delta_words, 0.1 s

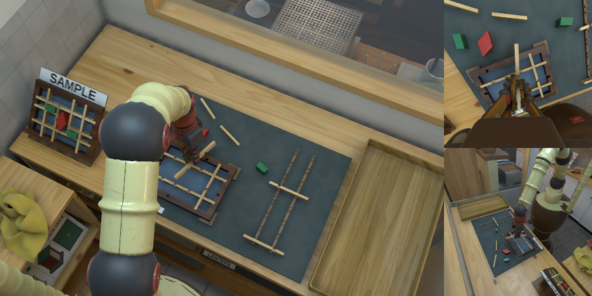R -107 1243 595, 7 99 -8, 71 -10 -69, 7. Camera 1352, -1 89 45, 100 2 0

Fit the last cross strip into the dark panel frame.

R left 58 down 11 near 2 tipnear 1 ccw 11 close 7
